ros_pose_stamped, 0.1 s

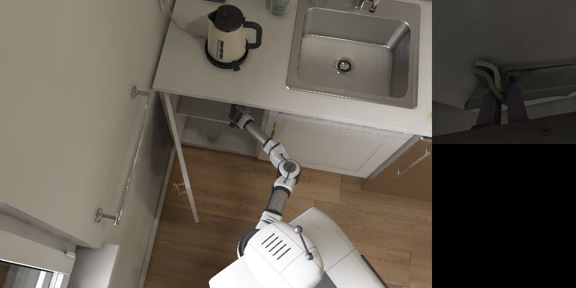R 893 -402 545, 54 -44 -72, 64 77 2, 9. Camera 158 211 2470, 30 -19 -94, -56 -83 -1
pose: {position: {x: 0.8929, y: -0.4019, z: 0.5454}, orientation: {x: 0.320, y: 0.871, z: -0.120, w: 0.353}}
gripper: {position: 0.0089}

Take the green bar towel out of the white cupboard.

pose: {position: {x: 0.8874, y: -0.3918, z: 0.5603}, orientation: {x: 0.321, y: 0.872, z: -0.117, w: 0.351}}
gripper: {position: 0.0041}
